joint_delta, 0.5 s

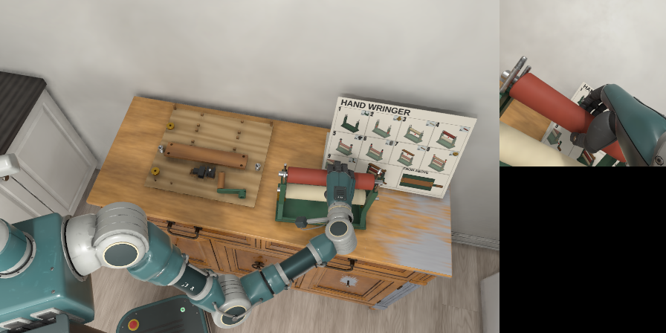R joints -25 25 83 80 96 -60 -70, 191 -708 220, 59 -25 -77, 71 -29 64, 42, tips 14 18 124, 20 74 126, 4 74 126, -13 74 122, -27 70 110. Torso joints 882. Base. Camera -254 -348 1256, 47 -12 -88, -29 -96 -2

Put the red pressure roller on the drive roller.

R522492494453509496439485t500539487i500481495m500489497r501495499l499499500 B500500500
